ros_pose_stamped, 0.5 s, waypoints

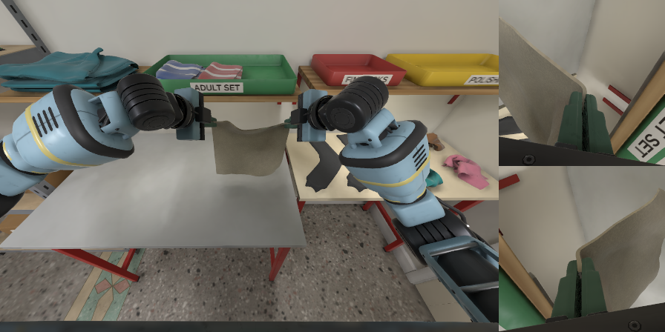R 623 -115 1039, 73 31 -61, -64 0 -76, 3. L 626 110 1042, 73 -31 -61, 64 0 77, 3. Base. Head 0 46. Camera 200 0 1298, 70 0 -72, 0 -100 0
right_pose: {position: {x: 0.6226, y: -0.1145, z: 1.0392}, orientation: {x: -0.681, y: 0.585, z: -0.193, w: 0.395}}
right_gripper: {position: 0.0027}
left_pose: {position: {x: 0.6260, y: 0.1096, z: 1.0416}, orientation: {x: 0.678, y: 0.586, z: 0.196, w: 0.397}}
left_gripper: {position: 0.0028}
base: {forward: 0.0000, left: 0.0000, turn_left: 0.000}
head: {pan: 0.002, tilt: 0.799}

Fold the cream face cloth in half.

right_pose: {position: {x: 0.6336, y: -0.1161, z: 1.0174}, orientation: {x: -0.681, y: 0.586, z: -0.192, w: 0.396}}
right_gripper: {position: 0.0000}
left_pose: {position: {x: 0.6370, y: 0.1137, z: 1.0192}, orientation: {x: 0.679, y: 0.587, z: 0.196, w: 0.396}}
left_gripper: {position: 0.0017}
head: {pan: 0.002, tilt: 0.800}
